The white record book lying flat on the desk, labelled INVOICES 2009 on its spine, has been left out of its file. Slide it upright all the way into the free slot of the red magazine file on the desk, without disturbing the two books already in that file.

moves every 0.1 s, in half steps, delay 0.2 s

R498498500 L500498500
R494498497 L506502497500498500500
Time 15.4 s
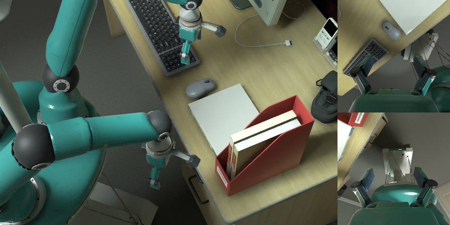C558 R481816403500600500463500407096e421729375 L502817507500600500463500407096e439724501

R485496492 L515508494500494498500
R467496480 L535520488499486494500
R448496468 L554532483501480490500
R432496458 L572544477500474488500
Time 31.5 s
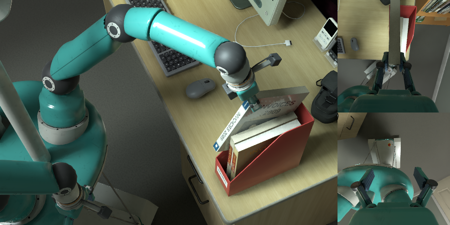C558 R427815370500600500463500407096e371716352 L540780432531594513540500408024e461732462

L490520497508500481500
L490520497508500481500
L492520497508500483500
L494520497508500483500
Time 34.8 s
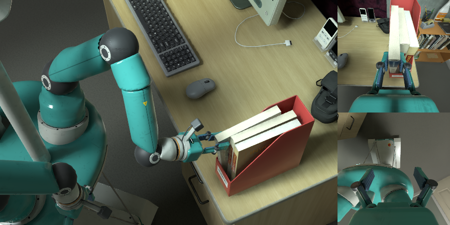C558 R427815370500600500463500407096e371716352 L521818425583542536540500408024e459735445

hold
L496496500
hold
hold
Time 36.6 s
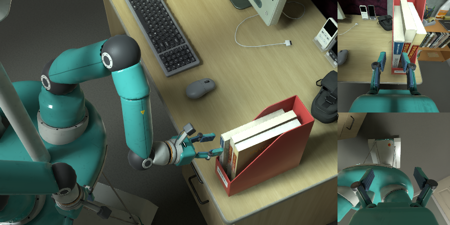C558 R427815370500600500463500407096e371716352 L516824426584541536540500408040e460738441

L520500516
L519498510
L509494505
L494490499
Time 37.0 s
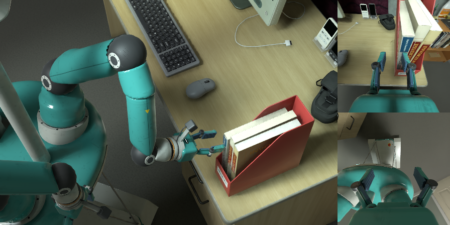C558 R427815370500600500463500407096e371716352 L518827430584541536540500408040e463740444

L477478493
L458466487
L447454482499500504540
L445446483497500508540
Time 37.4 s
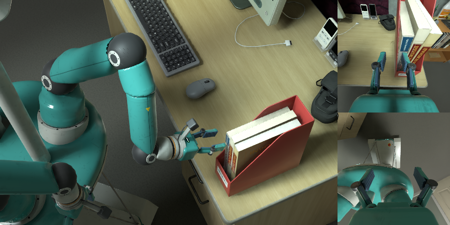C558 R427815370500600500463500407096e371716352 L517826430584541536540500408040e462739444

L450440484495498511540
L450436486494498515540
L458442489494500515538
L471458492495500511500
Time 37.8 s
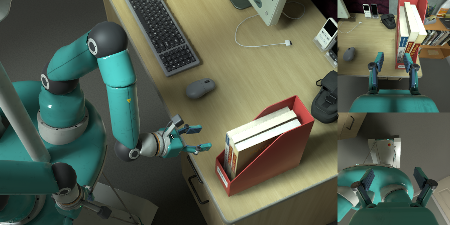C558 R427815370500600500463500407096e371716352 L506815427581546535540500408058e451729446

L485476496
hold
hold
hold
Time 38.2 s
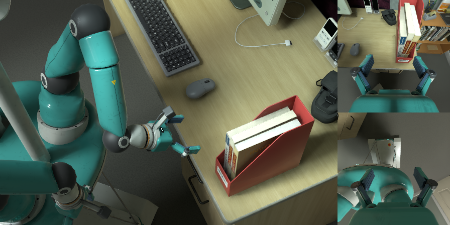C558 R427815370500600500463500407096e371716352 L499806425578553534540500408096e443722453

hold
L498496500
hold
hold
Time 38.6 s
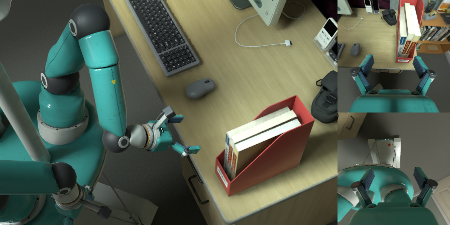C558 R427815370500600500463500407096e371716352 L499806425578553534540500409096e443722452

hold
hold
hold
hold
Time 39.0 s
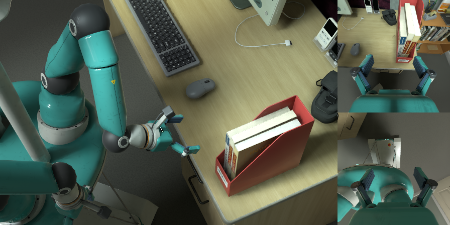C558 R427815370500600500463500407096e371716352 L499806425578553534540500409096e443722453

done
